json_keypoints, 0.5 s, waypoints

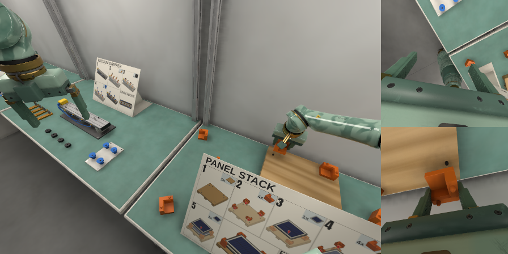R 469 -550 89, 22 -24 -95, 73 69 -1, 49. L 522 225 363, 0 0 -100, 0 -100 0, 110. Base. Camera 118 -22 618, 72 -20 -66, -26 -96 0
{"right": {"points": [443.2, -521.1, 203.1, 443.8, -573.4, 89.7, 494.3, -525.7, 89.2]}, "left": {"points": [521.0, 225.2, 483.0, 521.6, 160.0, 363.2, 521.4, 290.0, 362.9]}, "base": [0.0, 0.0, 0.000]}

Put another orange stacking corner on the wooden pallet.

{"right": {"points": [441.5, -520.5, 187.7, 445.2, -569.6, 74.2, 488.8, -529.1, 73.7]}, "left": {"points": [521.2, 225.4, 482.9, 521.7, 160.2, 363.1, 521.5, 290.2, 362.8]}, "base": [0.2, 0.2, 0.000]}
